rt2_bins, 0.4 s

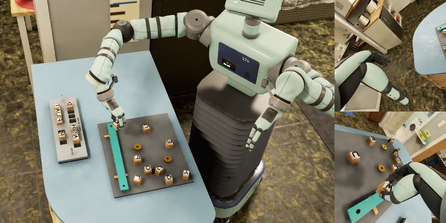R 574 -227 90, -1 0 -100, 17 99 0, 21, tips 13 24 104, 17 57 105, 3 57 105. L 484 283 336, 0 0 -100, -100 0 0, 81, tips 13 10 103, 18 -89 104, 3 -90 105. Base. Camera 1359 541 1308, -57 -39 -72, -63 77 8

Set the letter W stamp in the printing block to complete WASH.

0 144 119 128 128 126 70 236 128 128 128 128 128 128 128 128 128 128 128 128 128 128 128 0 128 128 128 128 128 128 128 128 128 128 128 128
